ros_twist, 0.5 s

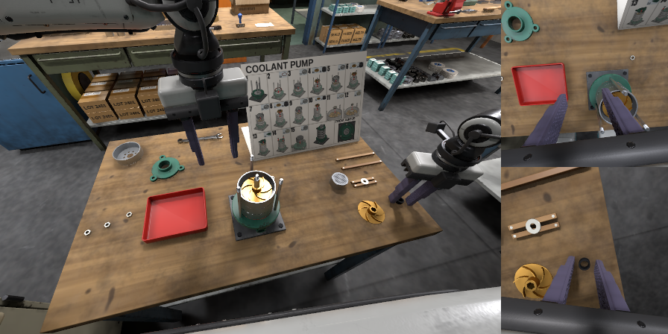R 371 -479 17, 0 0 -100, -30 -95 0, 35. L 436 27 202, 0 -1 -100, 17 -99 1, 62. Base. Head -7 50. Camera 146 -9 502, 63 -8 -77, -12 -99 0

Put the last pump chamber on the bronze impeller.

right_twist: {linear: {x: 0.000, y: 0.000, z: 0.000}, angular: {x: 0.00, y: 0.00, z: 0.00}}
right_gripper: {position: 0.035}
left_twist: {linear: {x: 0.102, y: 0.162, z: -0.024}, angular: {x: 0.01, y: 0.00, z: 0.15}}
left_gripper: {position: 0.078}
cmd_vel: {linear: {x: 0.000, y: 0.000}, angular: {z: 0.000}}
head: {pan: 0.00, tilt: 0.00}
